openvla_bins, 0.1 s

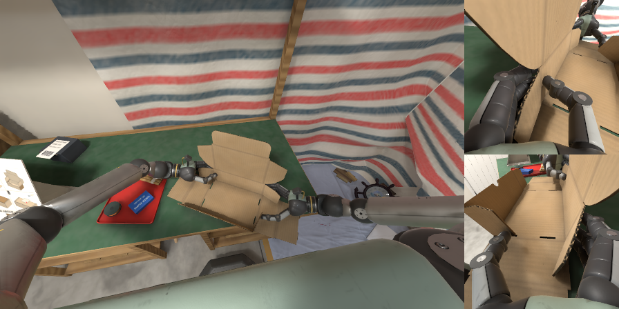R 136 190 620, -93 5 35, 19 -75 63, 99, tips 0 -60 146, 23 63 147, 0 57 147, -23 56 147. L -80 83 698, 97 9 21, 7 75 -65, 0, tips 0 10 142, 23 -6 146, 0 -5 146, -23 -4 145. Base. Head -10 50. Camera 1379, 0 -64 -77

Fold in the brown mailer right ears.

128 128 128 128 128 128 162 128 129 128 128 128 128 128 127 128 128 128 128 128 128 128 128 128 128 0 128 128 128 128 128 128 128 128 128 128 128 128 128 128 128 128 128
